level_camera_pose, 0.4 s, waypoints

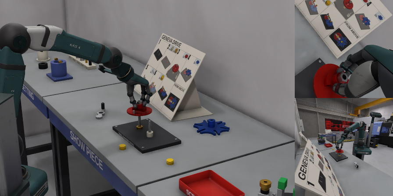R -41 646 1717, 3 100 2, 80 -4 59, 19, tips 15 30 124, 24 64 125, 7 64 125. Base. Camera 762, 0 34 94, 100 1 0
R490662679503600502580496559019t500500500i500500500m500500500 B500500500

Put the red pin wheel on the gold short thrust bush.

R490670679503600502580496559004t501522492i498488496m500490496
